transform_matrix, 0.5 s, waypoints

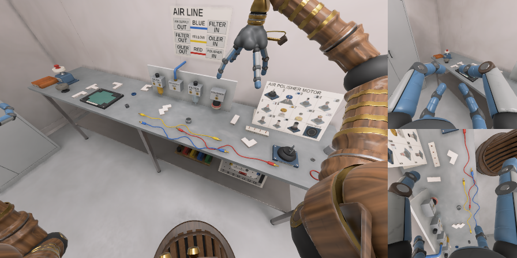R 669 -334 412, 0 0 -100, 0 100 0, 195, tips 0 -110 179, 140 0 163, 0 109 179, -140 0 163. L 620 660 400, 95 31 -9, 28 -66 70, 53, tips 0 36 179, 36 0 179, 0 -36 179, -37 0 179. Base. Camera 114 -14 670, 68 -11 -73, -17 -99 0
right matrix: -1.000 0.000 -0.002 0.669 0.000 1.000 0.001 -0.334 0.002 0.001 -1.000 0.412; gripper: 0.195; thumb: 0.000 -0.110 0.179; index: 0.140 0.000 0.163; middle: 0.000 0.109 0.179; ring: -0.140 0.000 0.163
left matrix: -0.158 0.280 0.947 0.620 0.687 -0.657 0.310 0.660 0.709 0.700 -0.089 0.400; gripper: 0.053; thumb: 0.000 0.036 0.179; index: 0.036 0.000 0.179; middle: 0.000 -0.036 0.179; ring: -0.037 0.000 0.179
base: 0.000 0.000 0.000

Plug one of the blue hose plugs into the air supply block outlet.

right matrix: -1.000 0.000 -0.001 0.670 0.000 1.000 0.000 -0.334 0.001 0.000 -1.000 0.411; index: 0.146 0.000 0.157; ring: -0.146 0.000 0.157
left matrix: -0.158 0.280 0.947 0.621 0.688 -0.656 0.309 0.661 0.708 0.700 -0.089 0.400; thumb: 0.000 0.037 0.178; index: 0.037 0.000 0.179; middle: 0.000 -0.037 0.178; ring: -0.037 0.000 0.178
base: 0.051 0.122 -0.165
